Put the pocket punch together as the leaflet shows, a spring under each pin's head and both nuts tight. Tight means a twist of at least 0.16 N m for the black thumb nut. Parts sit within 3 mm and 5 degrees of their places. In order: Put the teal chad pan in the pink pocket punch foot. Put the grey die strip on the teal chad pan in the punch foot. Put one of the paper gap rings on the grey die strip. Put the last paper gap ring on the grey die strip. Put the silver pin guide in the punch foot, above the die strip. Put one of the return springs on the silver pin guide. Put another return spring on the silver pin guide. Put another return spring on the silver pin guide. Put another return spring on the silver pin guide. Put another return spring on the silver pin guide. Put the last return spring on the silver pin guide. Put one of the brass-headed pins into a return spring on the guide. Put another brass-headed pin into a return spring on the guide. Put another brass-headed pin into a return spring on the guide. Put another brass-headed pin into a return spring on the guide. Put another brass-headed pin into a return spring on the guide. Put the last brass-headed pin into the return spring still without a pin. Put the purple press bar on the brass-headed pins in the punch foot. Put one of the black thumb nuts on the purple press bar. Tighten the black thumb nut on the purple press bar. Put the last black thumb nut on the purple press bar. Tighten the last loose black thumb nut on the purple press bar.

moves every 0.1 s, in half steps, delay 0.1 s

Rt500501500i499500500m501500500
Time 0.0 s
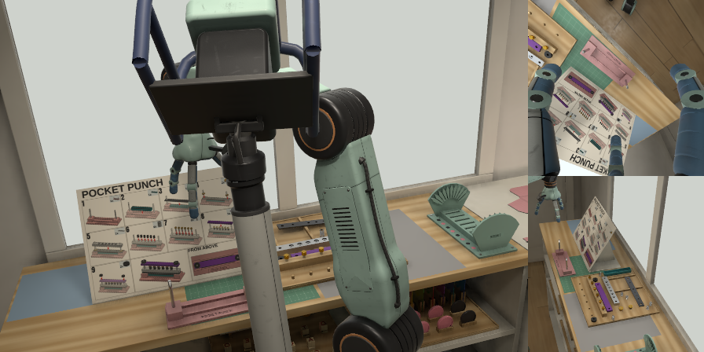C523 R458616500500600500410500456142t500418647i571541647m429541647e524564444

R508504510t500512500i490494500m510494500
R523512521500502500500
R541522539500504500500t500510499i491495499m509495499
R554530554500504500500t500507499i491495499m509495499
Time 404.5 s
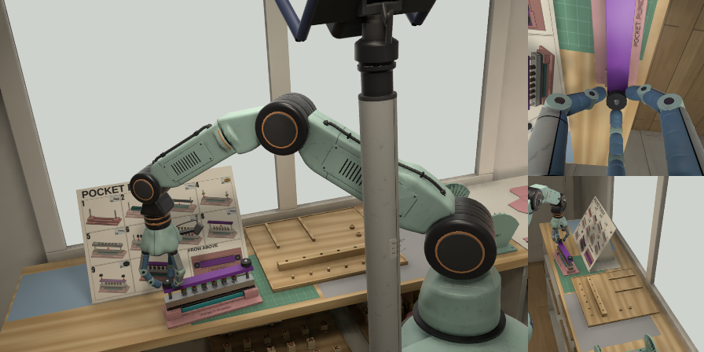C523 R431672505499600500490500400030t500477646i520511647m480512646e507574480

R500500500500496500500
hold
hold
R500500500500502500500t500504500i495498500m504497500
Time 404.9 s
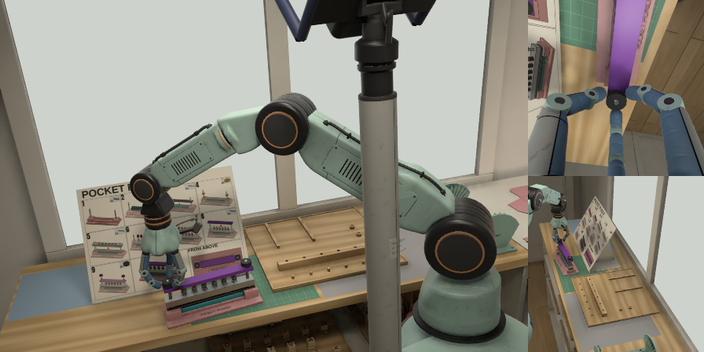C523 R431672505499600500495500400030t500477646i520511647m480512646e507574480

R500500500500504500500
R500500500500504500500t500504500i495498500
R500500500500504500500t500499500i499499499m501500500
R500500500500512500500t500503499i494497497m505497498
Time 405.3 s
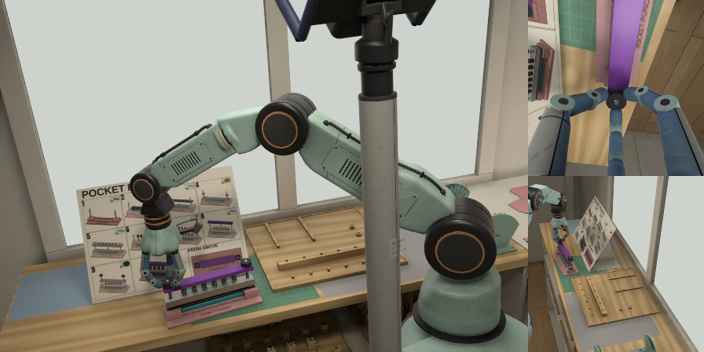C523 R431672505499600500492500400024t500480647i517510647m482510647e507574480

R500500500500546500500t500507497i490495495m509495495
R500500500498582499500t500509496i488494494m511493494
R500500500497598501500
R500500500500604500500m509493495
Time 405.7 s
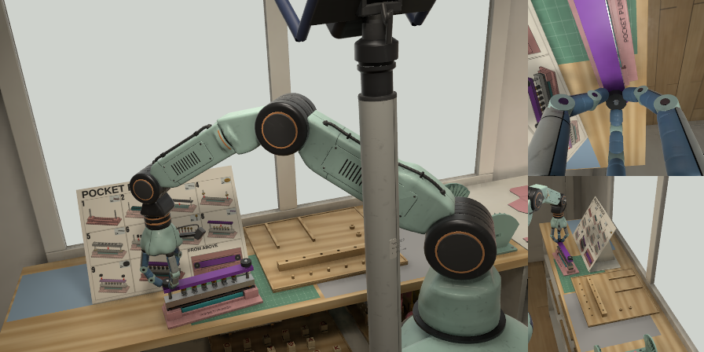C523 R431672505499600500451499413022t500481646i517509646m484510646e507574480

R500498500500602500500t500507497
R500500500497602501500
R500500500497602501500
R499498502498602499500
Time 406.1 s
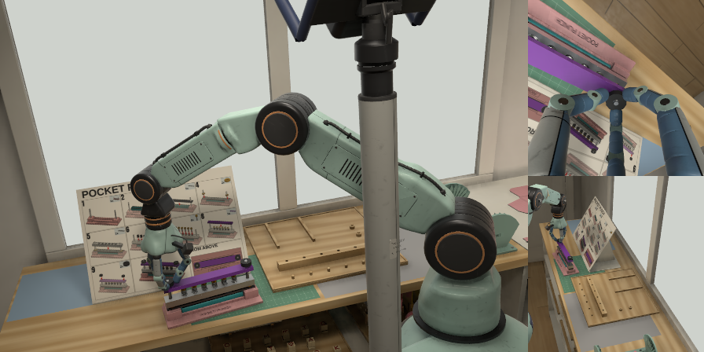C523 R431673505499600500404499473022t500481646i517509646m484510646e507574480

R499500502500602500500
R500500500500600500500
R500498500498600499500
R499500502497604501500
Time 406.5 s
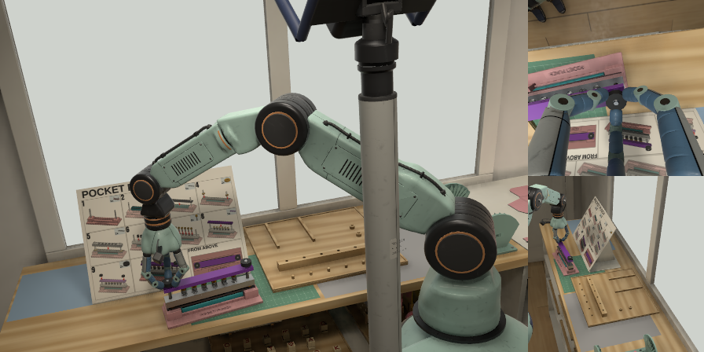C523 R431673505499600500412499547022t500481646i517508646m484509646e507574480

R500500500499604502500i488496495
R500498500500602500500i487499495m507492496
R500500500498602499500t500506498i488502497m505491497
R502500501498604499500t500507497i486504496m505488496
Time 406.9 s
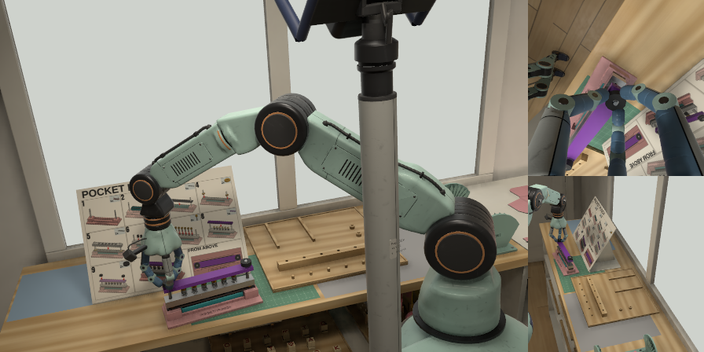C523 R431673505499600500471500596021t500481646i518504646m486513646e506574480

R502500501500604500500m505485495
R498500499500464500500m502484495
R502500496t500509496i490500496
Ri493498497m504485495
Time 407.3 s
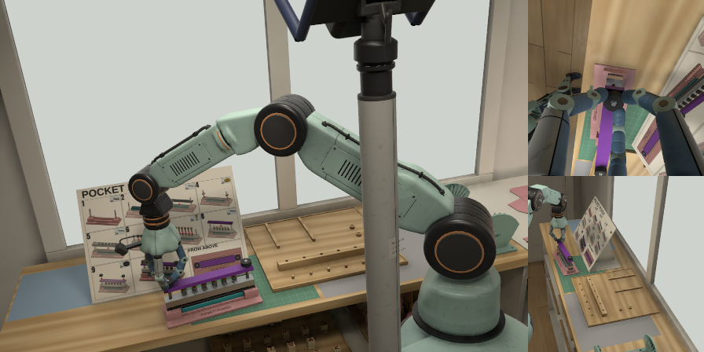C523 R430673505499600500491500600021t500479646i512510645m484512646e506574480

Ri497495498
hold
R504500500500500500500t500514494i491491494m512482491
R503500499500502500500t500521490i483487488m519478485
R503500499500502500500t500521489i483487488m519477484
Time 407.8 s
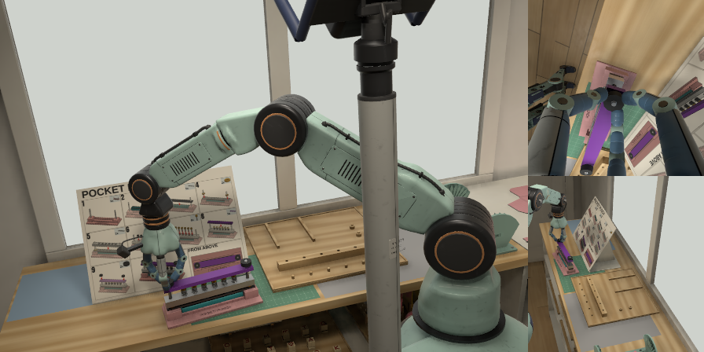C523 R430673505499600500485500599021t500479646i512510645m484511646e506574480

R503500497500504500500
R503498499500506500500
R503498499500510500500
R503498499500516500500i485488489m518476484
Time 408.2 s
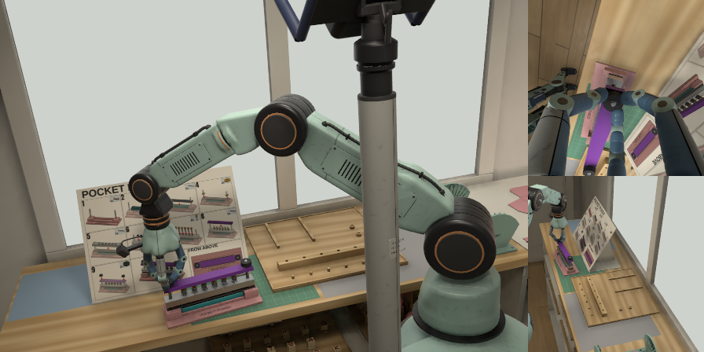C523 R430673505498600500489500599020t500479646i511509645m484511646e506574480

R503498497500518500500
R503498497500516500500i486490490
R501498498500516500500
R501498498500514500500
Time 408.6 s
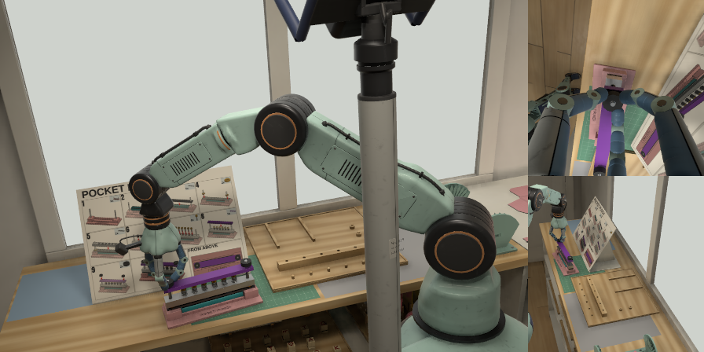C523 R430673506498600500502500600019t500479646i512507645m486512646e506574480

R501498498500510500500t500522488i485492491m516474484
R502498496500508500500
R499498497500506500500t500521489i486494492m515473484
R499498497500506500500
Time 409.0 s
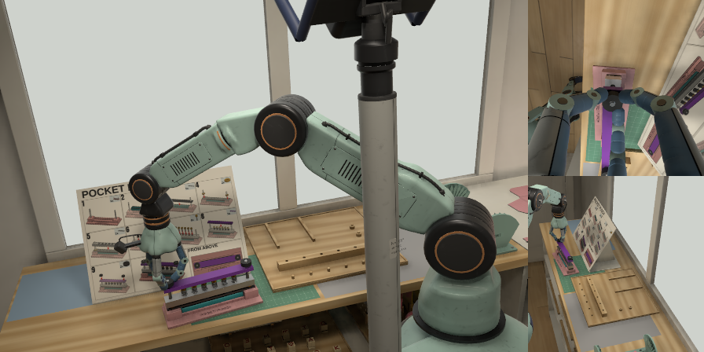C523 R430673506498600500511500599019t500480646i512506645m486512645e506574480

R501498498500506500500
R501498498500506500500
R500500500500498500500
hold
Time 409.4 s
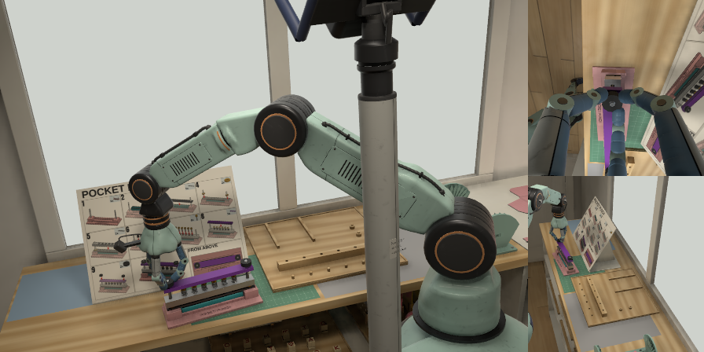C523 R430673506499600500515500599019t500480646i512506645m486512645e506575480

hold
Ri486495493m515472484
R501500498500502500500
R501498498500504500500t500524487i485495492m517471483
R500498500500510500500t500525486m517471482
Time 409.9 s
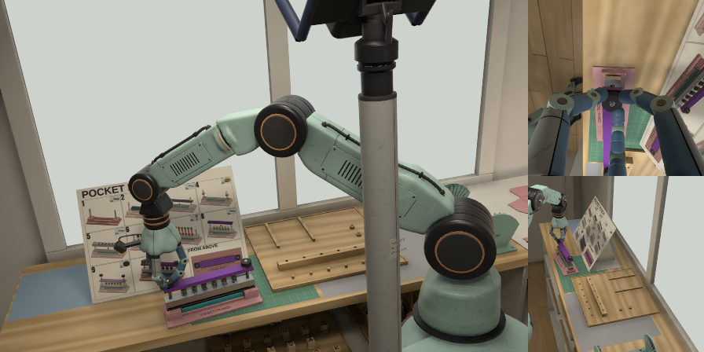C523 R430673506499600500513500599019t500479646i512506645m486512645e506575480

R500498500500516500500t500524487
R501498498500520500500
R501498498500518500500
hold
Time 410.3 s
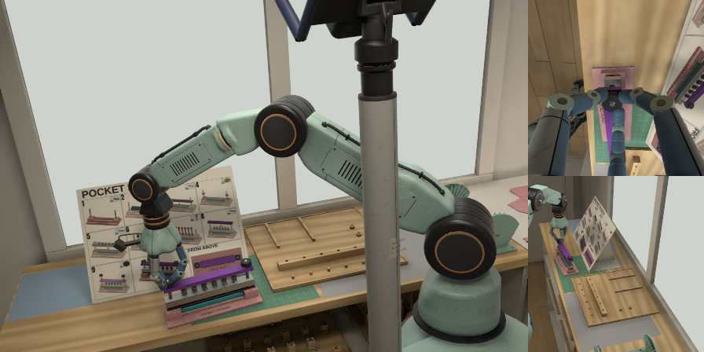C523 R430673506499600500523500597019t500480646i512505645m486512645e506575480

R499498497500504500500
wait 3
Rt500517492i490498495m512479489
Rt500504498i498499499m503495498
Rt500498500i501501500m499500500
R498498499t500496500i503502500m497501500
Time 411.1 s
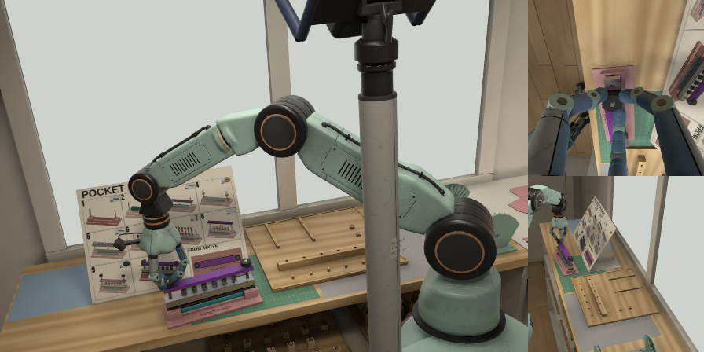C523 R430673506499600500526500596021t500479646i513506645m487514646e506575480

Rt500493500i507505500m493501500
Rt500491500i512508501m489502500
Rt500495500i510507501m488501500
Rm493500500
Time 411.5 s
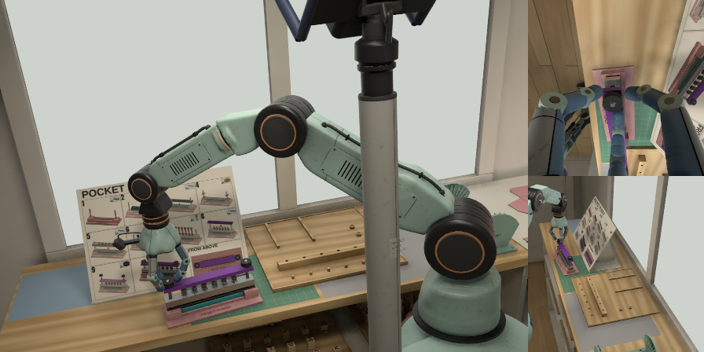C523 R430672506499600500527500596038t500470646i522512646m478516646e506575480

Rm498499501
R500498500
R502490501
R503470503
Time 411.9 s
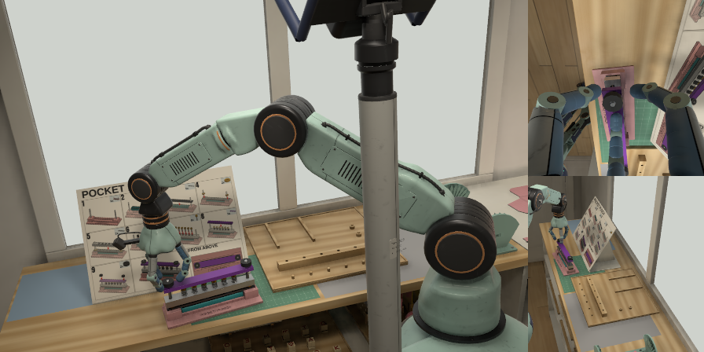C523 R430672506499600500527500596044t500470646i526514646m474516647e506575480

R510452513
R527440535
R545438553
R556442564
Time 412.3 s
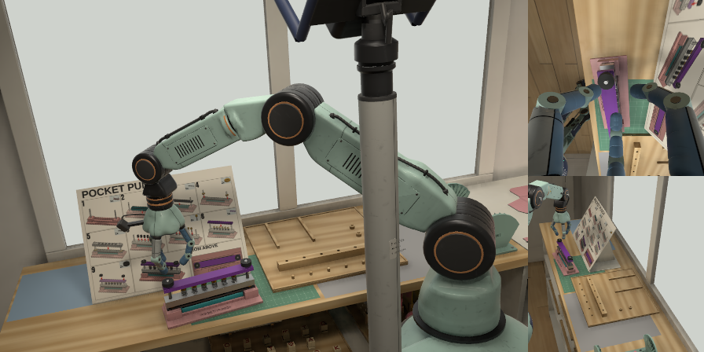C523 R434661511498600500527500596044t500470646i526515646m474515647e510570481

R556450568
R549458561501500498500
R540466551
R532474539
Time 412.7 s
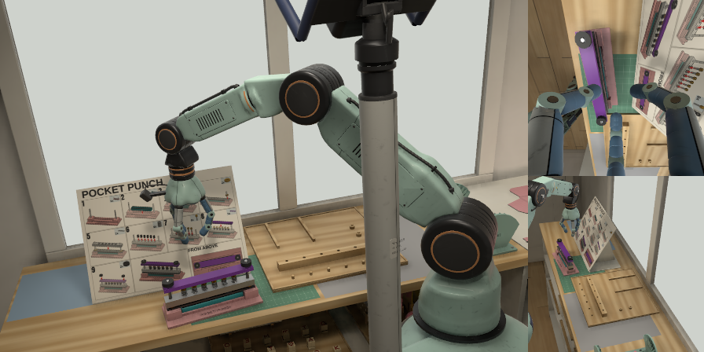C523 R446650525499600500527500596044t500470646i526515646m474515647e519562486

R522482526
R512492513
hold
R498500499
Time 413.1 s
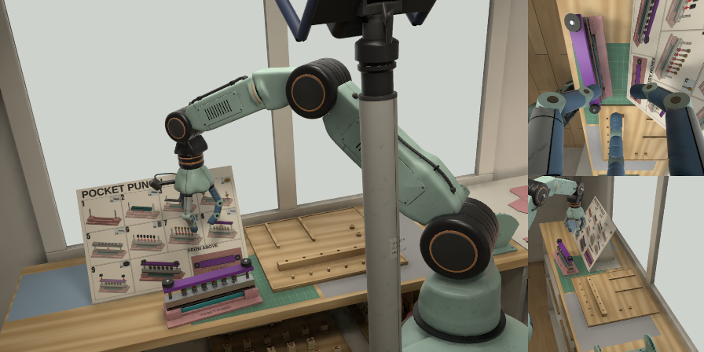C523 R450647529499600500527500596044t500470646i526515646m474515647e523560488

hold
hold
hold
hold
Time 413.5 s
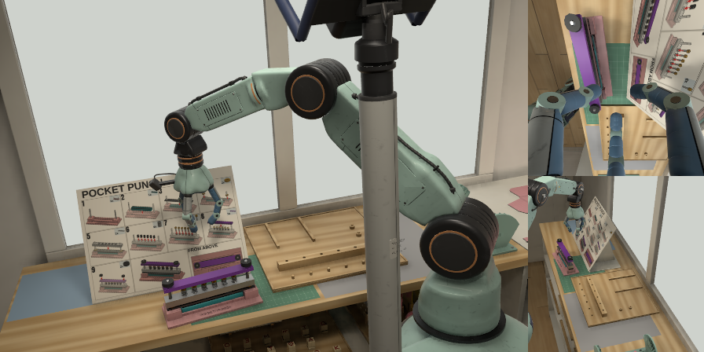C523 R450647529499600500527500596044t500470646i526515646m474515647e523560488

hold
hold
hold
hold
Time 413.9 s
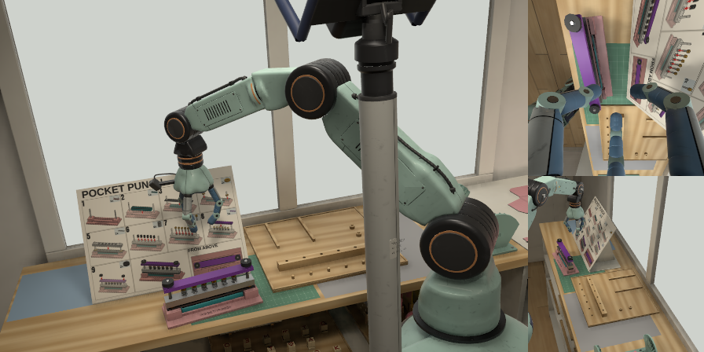C523 R450647529499600500527500596044t500470646i526515646m474515647e522560488

done
